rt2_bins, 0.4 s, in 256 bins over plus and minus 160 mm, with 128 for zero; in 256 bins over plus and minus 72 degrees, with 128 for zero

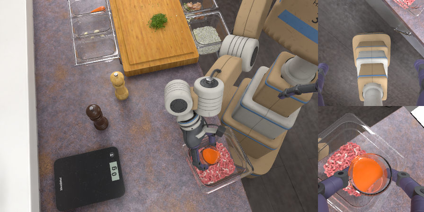R 553 -160 1048, 15 59 -79, 98 3 21, 43, tips 0 -31 146, 0 28 146. L 347 -4 1189, 0 0 -100, 0 -100 0, 126, tips 0 75 146, 0 -74 147. Camera 757 -202 1763, -34 -21 -92, -53 85 0

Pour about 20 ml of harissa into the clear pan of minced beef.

0 127 128 133 146 145 129 198 128 128 128 128 128 128 128 128 128 128 128 128 0 128 128 128 128 128 128
